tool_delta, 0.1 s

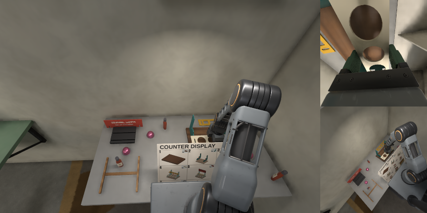R 316 753 424, 0 100 -1, 4 -1 -100, 71. Base. Camera 1620, 0 73 68, 100 0 0

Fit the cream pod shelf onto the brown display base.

R500500506500500500490 B500500500
